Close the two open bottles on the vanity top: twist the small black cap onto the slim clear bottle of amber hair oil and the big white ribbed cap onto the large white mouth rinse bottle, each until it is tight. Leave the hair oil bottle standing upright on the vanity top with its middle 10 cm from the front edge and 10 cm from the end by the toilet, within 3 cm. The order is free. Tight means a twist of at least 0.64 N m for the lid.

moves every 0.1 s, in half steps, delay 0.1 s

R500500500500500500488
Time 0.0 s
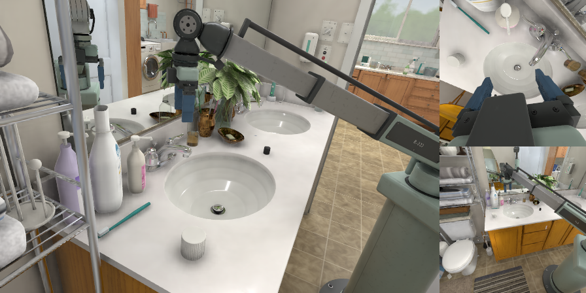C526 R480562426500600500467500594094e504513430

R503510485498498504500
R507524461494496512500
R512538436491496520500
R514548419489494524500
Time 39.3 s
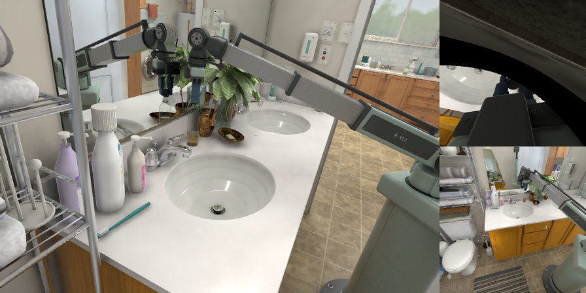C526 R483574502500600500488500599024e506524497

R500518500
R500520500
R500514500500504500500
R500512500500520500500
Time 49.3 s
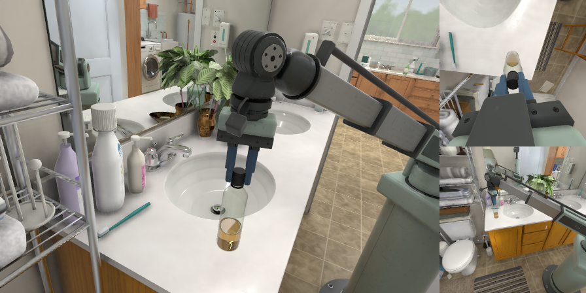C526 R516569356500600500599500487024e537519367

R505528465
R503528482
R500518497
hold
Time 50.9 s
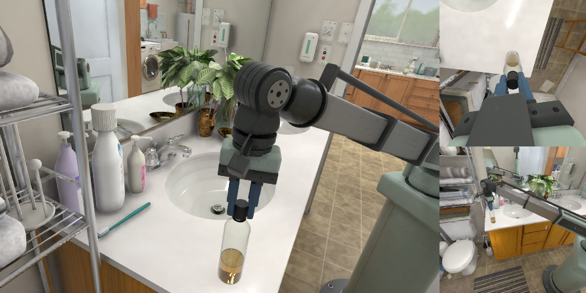C526 R517579347500600500599500487024e538528359

R500500500
hold
hold
hold
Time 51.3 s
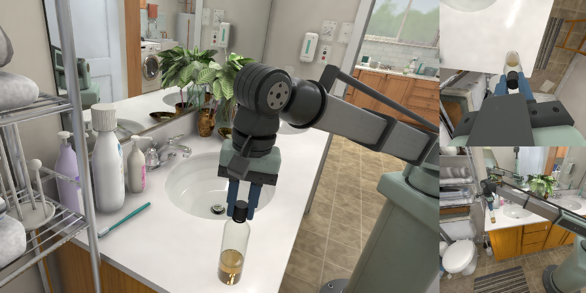C526 R517579347500600500599500487024e538529359

hold
hold
R500500500500500500535
hold
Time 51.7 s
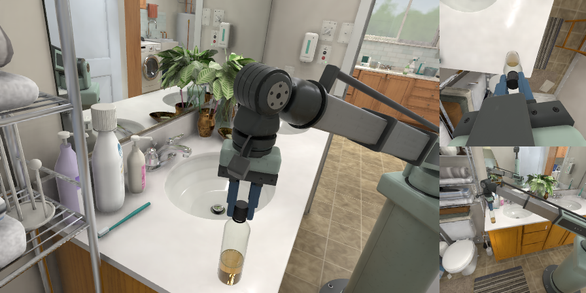C526 R517579347500600500599500487024e538529359

hold
hold
hold
hold
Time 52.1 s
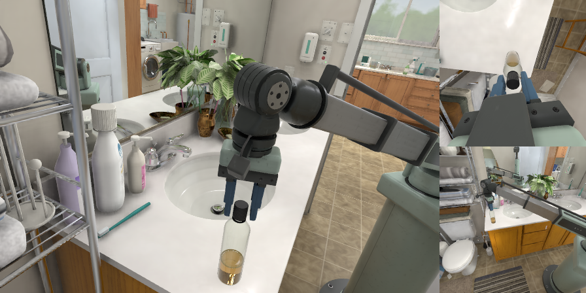C526 R517579347500600500599500487040e538529359

hold
hold
R500498500
R500478500
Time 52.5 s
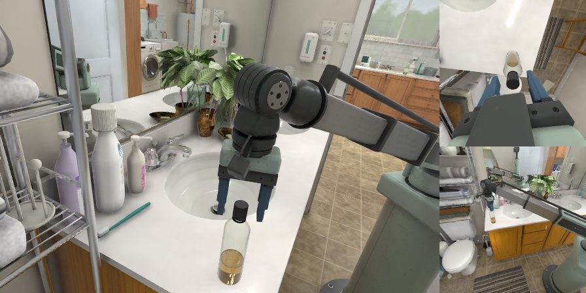C526 R517579347500600500599500487059e538529360

R502452499
R506436498
R509434495
R509440495
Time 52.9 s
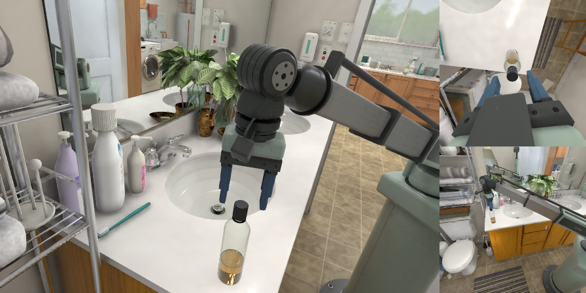C526 R518571347500600500599500487059e539521359

R509450495
R506470498
hold
hold
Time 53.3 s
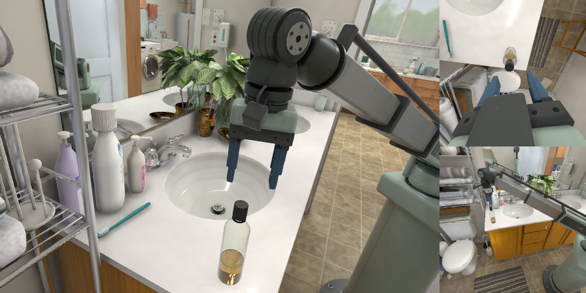C526 R520560346499600500599500487059e540512358

hold
hold
hold
hold
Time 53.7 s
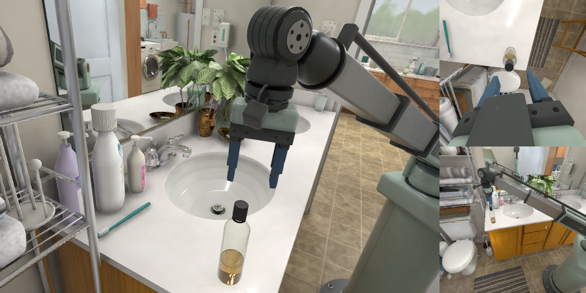C526 R520560346500600500599500487059e540512358

hold
hold
hold
hold
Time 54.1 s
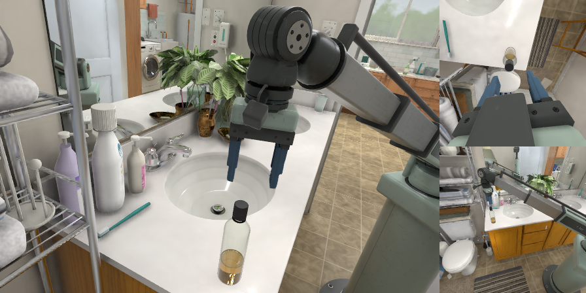C526 R520560346500600500599500487059e540512358

done
